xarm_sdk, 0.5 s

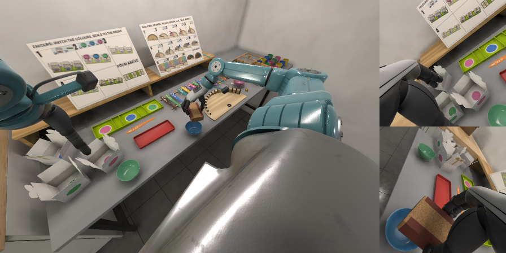R 385 -456 924, 0 0 -100, 59 80 0, 56, tips 15 10 124, 21 81 126, 5 81 125. L 436 -38 1119, 0 0 -100, -100 0 0, 96, tips 15 12 123, 21 -106 124, 4 -106 125. Base. Head -53 49. Camera 116 -62 1357, 39 -52 -76, -80 -60 0
right.set_servo_cartesian([384.9, -455.6, 924.5, 180.0, 0.2, 143.5])
right.set_gripper_position(496)
right.move_thumb(15.5, 9.9, 124.3)
right.move_index(21.1, 80.7, 125.5)
right.move_middle(4.5, 81.0, 125.0)
left.set_servo_cartesian([436.3, -38.1, 1119.2, 179.9, 0.0, -90.0])
left.set_gripper_position(850)
left.move_thumb(15.2, 12.0, 123.1)
left.move_index(21.2, -105.7, 124.2)
left.move_middle(4.1, -106.2, 125.3)
base.move(0.0, 0.0, 0.0)
head.move(-53.0, 49.3)

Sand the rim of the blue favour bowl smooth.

right.set_servo_cartesian([366.1, -428.4, 892.9, 179.8, -0.1, 146.1])
right.set_gripper_position(363)
right.move_thumb(16.7, 38.8, 119.3)
right.move_index(20.1, 63.0, 122.3)
right.move_middle(4.8, 70.0, 122.3)
left.set_servo_cartesian([436.2, -38.1, 1119.3, 180.0, 0.0, -90.0])
